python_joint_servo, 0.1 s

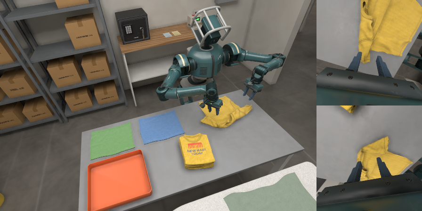R joints 85 43 -74 106 -85 93 -57, 439 -131 944, 0 20 -98, -86 -50 -10, 44. L joints 86 53 -75 120 -82 91 -13, 385 161 943, -1 -20 -98, -99 -17 4, 43. Torso joints 321. Base. Camera 1179 -643 1818, -72 14 -68, 27 96 -9
right.servo_j([1.488, 0.743, -1.300, 1.858, -1.475, 1.617, -0.990])
right.gripper.move(0.044)
left.servo_j([1.497, 0.922, -1.308, 2.089, -1.425, 1.590, -0.224])
left.gripper.move(0.043)
torso.move(0.321)
base.move(0.000, 0.000, 0.000)

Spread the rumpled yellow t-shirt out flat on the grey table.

right.servo_j([1.481, 0.707, -1.319, 1.832, -1.504, 1.604, -0.883])
left.servo_j([1.486, 0.885, -1.326, 2.092, -1.462, 1.583, -0.211])
